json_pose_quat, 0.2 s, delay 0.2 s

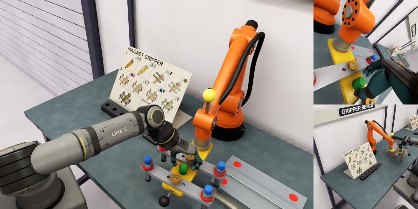R 462 -230 176, 0 0 -100, 77 -64 0, 44, tips 12 11 105, 18 68 105, 4 67 105. Base. Camera 105 -602 782, 45 67 -60, 83 -55 1
{"arm": {"position": [0.462, -0.230, 0.176], "rotation": [0.001, 0.907, 0.422, 0.002], "gripper": 0.044, "thumb": [0.012, 0.011, 0.105], "index": [0.018, 0.068, 0.105], "middle": [0.004, 0.067, 0.105]}, "base": [0.000, 0.000, 0.000]}

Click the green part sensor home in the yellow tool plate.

{"arm": {"position": [0.462, -0.230, 0.165], "middle": [0.004, 0.068, 0.105]}}
